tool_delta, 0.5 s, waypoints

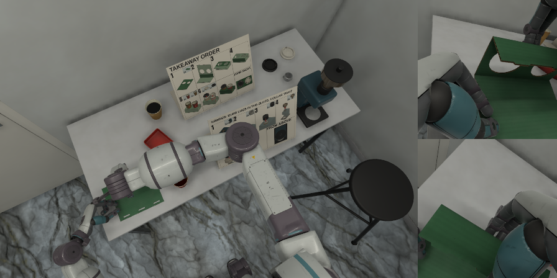R -334 1142 211, 10 97 -22, -42 24 88, 75, tips 21 11 154, 30 106 155, 6 106 154. L -406 1231 124, 68 66 32, 43 0 -90, 0, tips 24 -44 153, 24 -73 155, 9 -54 93. Base. Camera 2030, 1 94 35, 100 -1 0

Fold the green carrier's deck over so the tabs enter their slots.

R501500501501500500497t500500500i500497500m500498500 L490500510500499499500t479501498i499498500m500500501 B500500500
